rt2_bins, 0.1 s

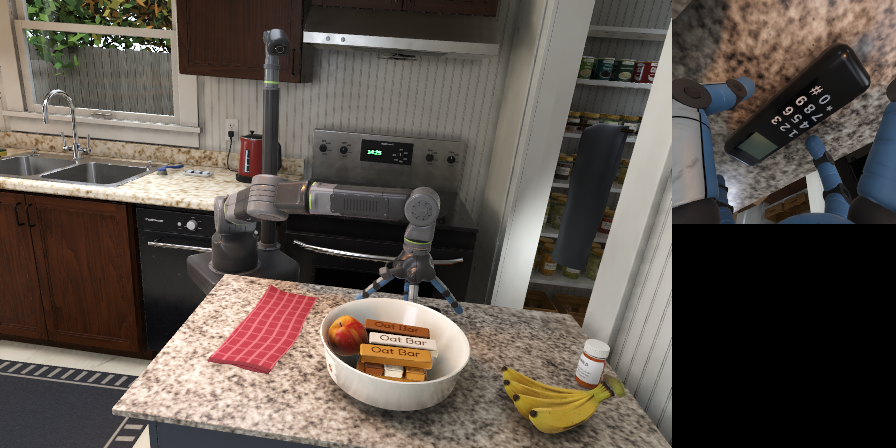R 624 142 937, 0 0 -100, -72 69 0, 76, tips 0 -46 146, 114 0 129, 0 46 146, -114 0 129. Camera 1206 -574 1444, -73 60 -32, 62 78 7

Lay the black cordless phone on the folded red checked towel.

0 128 128 128 128 128 128 130 128 129 128 128 128 128 128 127 128 128 128 128
